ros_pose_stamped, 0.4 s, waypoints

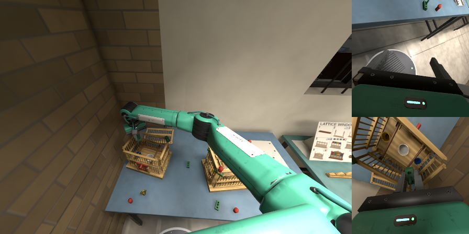R 640 130 247, 1 0 -100, -35 94 0, 19. L 114 16 88, 30 -66 -69, -70 -64 32, 110. Base. Head -10 40. Camera 137 -13 810, 75 -13 -65, -17 -98 0
right_pose: {position: {x: 0.6399, y: 0.1302, z: 0.2468}, orientation: {x: -0.175, y: 0.984, z: -0.001, w: 0.004}}
right_gripper: {position: 0.0193}
left_pose: {position: {x: 0.1137, y: 0.0159, z: 0.0876}, orientation: {x: 0.863, y: -0.313, z: 0.275, w: 0.285}}
left_gripper: {position: 0.1100}
base: {forward: 0.0000, left: 0.0000, turn_left: 0.000}
head: {pan: -0.176, tilt: 0.700}

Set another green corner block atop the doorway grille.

right_pose: {position: {x: 0.6064, y: 0.2195, z: 0.2338}, orientation: {x: -0.162, y: 0.987, z: -0.001, w: 0.007}}
right_gripper: {position: 0.0008}
left_pose: {position: {x: 0.1137, y: 0.0163, z: 0.0876}, orientation: {x: 0.863, y: -0.313, z: 0.275, w: 0.286}}
base: {forward: -0.0002, left: 0.0000, turn_left: 0.000}
